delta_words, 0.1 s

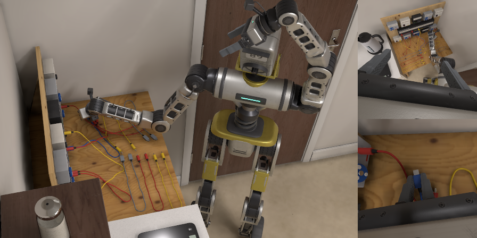R -352 1624 1602, -31 79 53, 86 0 50, 16. L 196 912 1232, -73 67 14, 29 12 95, 110. Base. Camera 1646, 3 71 70, 100 -5 0

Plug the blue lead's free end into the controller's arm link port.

R left 7 up 21 away 31 ccw 4 close 16 L away 1 B500500500
